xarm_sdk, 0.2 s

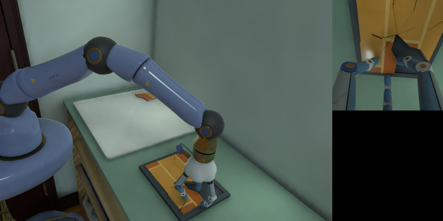R 473 -425 32, -1 -1 -100, 92 -40 0, 48, tips 0 -31 145, 27 15 146, -28 16 146. Base. Camera 83 -787 616, 50 71 -50, 84 -54 8
arm.set_servo_cartesian([473.2, -424.5, 32.0, -179.8, 0.4, 66.5])
arm.set_gripper_position(285)
arm.move_thumb(0.0, -31.3, 145.1)
arm.move_index(27.3, 15.2, 145.7)
arm.move_middle(-28.4, 16.4, 145.6)
base.move(0.0, 0.0, 0.0)

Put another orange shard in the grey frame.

arm.set_servo_cartesian([473.3, -424.5, 32.0, -179.8, 0.4, 66.5])
arm.set_gripper_position(311)
arm.move_thumb(0.0, -32.2, 146.5)
arm.move_index(29.6, 16.7, 146.3)
arm.move_middle(-30.6, 17.7, 146.2)
base.move(0.0, 0.2, 0.0)
